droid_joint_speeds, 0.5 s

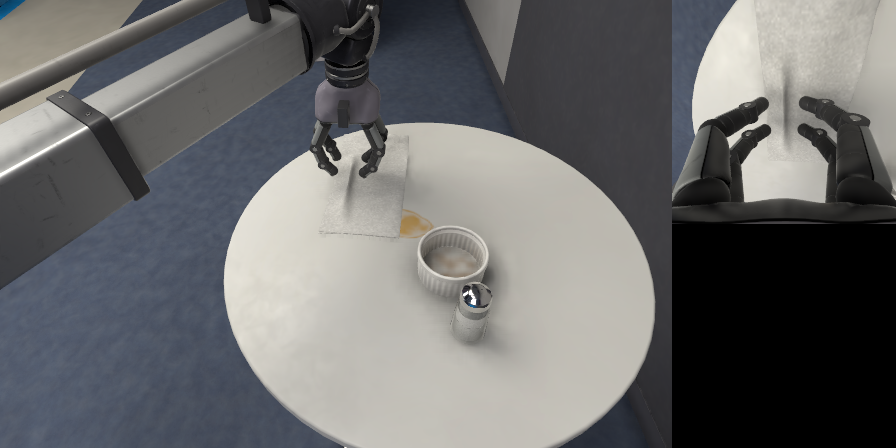R joints -51 207 200 2 -92 58, 596 689 42, -5 0 -100, 99 -13 -5, 33, tips 18 -24 147, 18 25 146, -18 24 147, -18 -25 147. Torso joints 707. Camera 629 147 492, -9 67 -74, 99 2 -10

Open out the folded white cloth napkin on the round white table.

[0.00, 0.000, 0.000, 0.00, 0.00, 0.00, 0.74, 0.000, 0.000, 0.000, 0.000, 0.000, 0.000, 0.000, 0.000, 0.000, 0.000, 0.000, 0.000, -0.023]
